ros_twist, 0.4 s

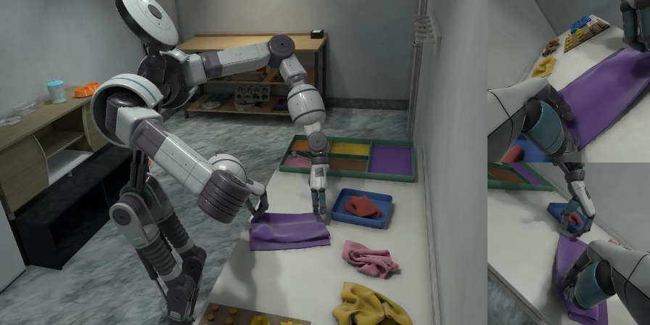R 400 -31 69, 0 0 -100, 99 10 0, 0, tips 20 56 150, 30 70 155, 6 65 152. L 635 51 49, 2 -7 -100, -17 98 -7, 32, tips 21 -32 153, 30 -84 155, 6 -84 154. Base. Camera 716 -1452 1024, -21 87 -45, 98 20 -7

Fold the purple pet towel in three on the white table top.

right_twist: {linear: {x: 0.000, y: 0.000, z: 0.000}, angular: {x: 0.00, y: 0.00, z: 0.00}}
right_gripper: {position: 0.000}
right_thumb: {thumb_x: 0.000, thumb_y: 0.000, thumb_z: 0.000}
right_index: {index_x: 0.000, index_y: 0.000, index_z: 0.000}
right_middle: {middle_x: 0.000, middle_y: 0.000, middle_z: 0.000}
left_twist: {linear: {x: -0.005, y: -0.001, z: 0.000}, angular: {x: 0.02, y: 0.00, z: 0.04}}
left_gripper: {position: 0.032}
left_thumb: {thumb_x: 0.000, thumb_y: 0.000, thumb_z: 0.000}
left_index: {index_x: 0.000, index_y: 0.000, index_z: 0.000}
left_middle: {middle_x: 0.000, middle_y: 0.000, middle_z: 0.000}
cmd_vel: {linear: {x: 0.000, y: 0.000}, angular: {z: 0.000}}
